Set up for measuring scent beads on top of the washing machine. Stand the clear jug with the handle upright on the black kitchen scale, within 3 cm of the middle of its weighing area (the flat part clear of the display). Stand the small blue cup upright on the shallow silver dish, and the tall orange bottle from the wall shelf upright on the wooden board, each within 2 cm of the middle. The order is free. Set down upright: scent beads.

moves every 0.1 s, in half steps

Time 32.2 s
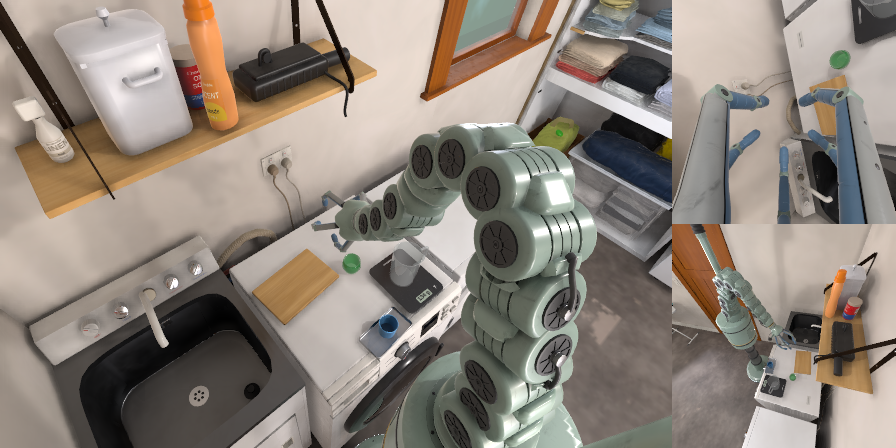C551 R500689413470570564441539430078t500454692i543486691m527537691r474536691l457486692e538584349

R460408512508498516500e525456469
R459406510507498517500
R458402506508496519500
R461404502508496519500
R462402504506496520500
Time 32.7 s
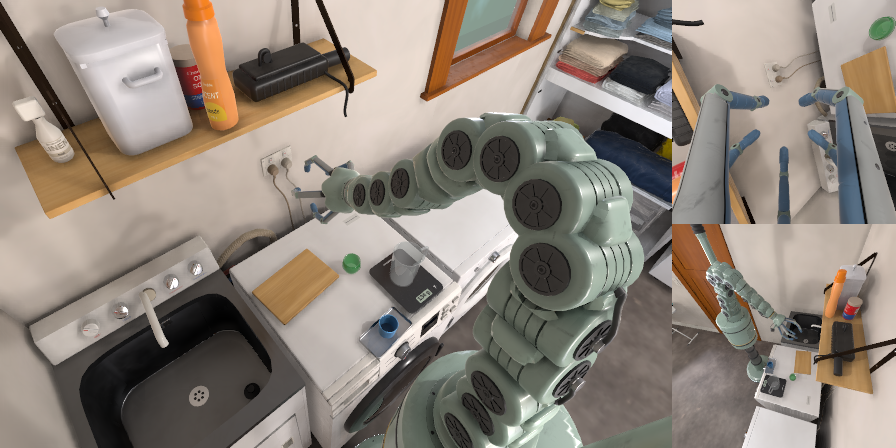C551 R489664415459561568436535431078t500454692i543486691m527537691r474536691l457486692e543572339

R462404504504496521500
R462404504504494521500
R463402505505494523500
R466406503505494523500
R465406501504494524500
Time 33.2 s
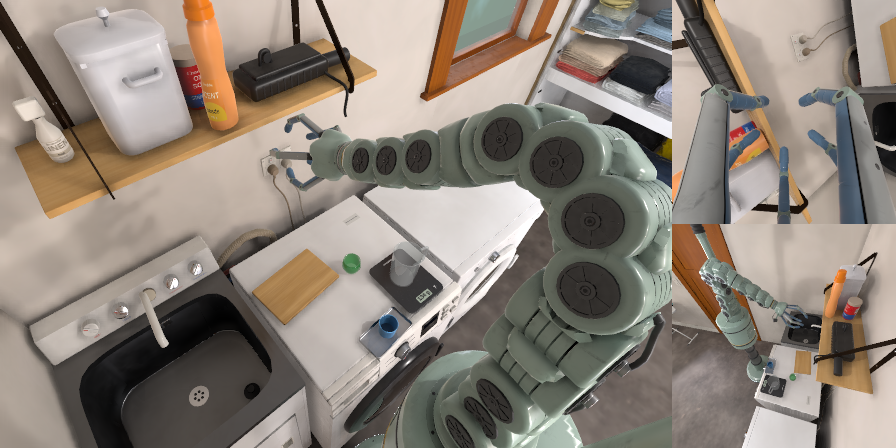C551 R478637416446549569433525430078t500454692i543486691m527537691r474536691l457486692e550564333

R465402501504492524500
R467404500504492524500
R467410498502492525500
R469412501501492523500
R476418504500492522500
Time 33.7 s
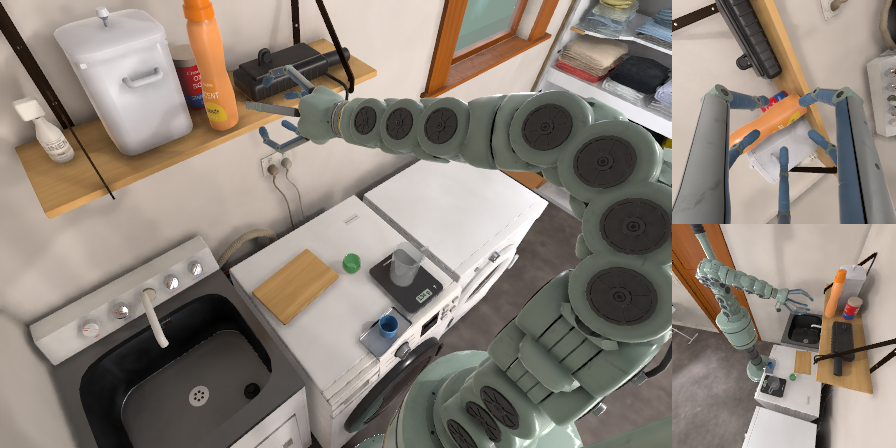C551 R467608416432534566434511426078t500454692i543486691m527537691r474536691l457486692e557561332

R479430502499492520500
R481438500500492519500
R483450499501494516500
R486464497500496512500
R492480498500496507500
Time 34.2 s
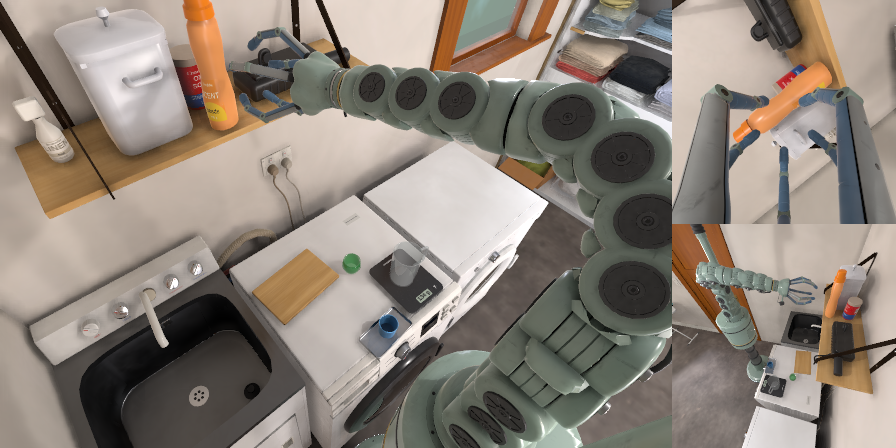C551 R462592415425524561437500422078t500454692i543486691m527537691r474536691l457486692e560561334

R498492501
R501498502501500502500
hold
Ri501500500r499501501l499500500
Rt500492502i513496502m505507502r495507502l486495502
